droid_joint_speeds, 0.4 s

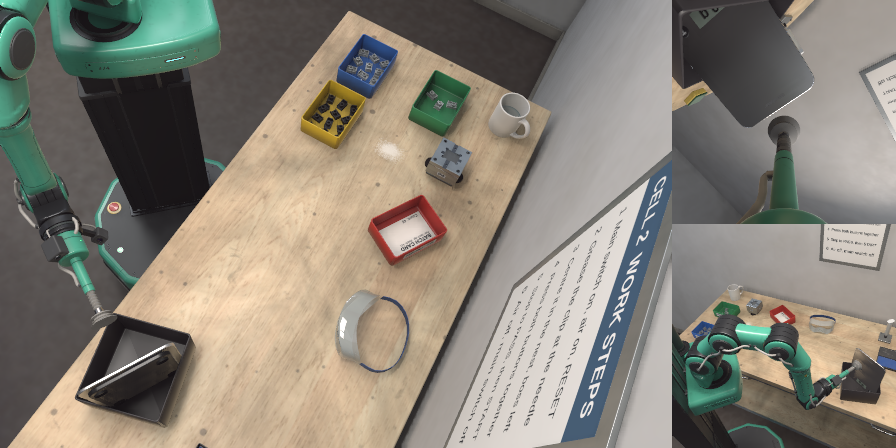R joints 29 44 38 90 -45 -82 -145, 626 -95 239, 96 27 -5, -21 84 50, 40. Torso joints 919. Camera 956 107 1213, -39 22 -90, 27 96 11

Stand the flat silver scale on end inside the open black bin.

done
